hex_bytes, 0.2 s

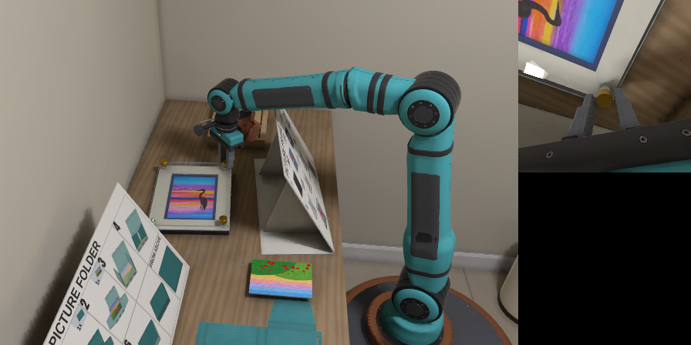R -60 946 1268, 0 100 0, -60 0 80, 29. Base. Camera 1001, 3 61 79, 100 -4 0

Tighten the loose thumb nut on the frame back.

8047FF7F98058032B0BBD800800800
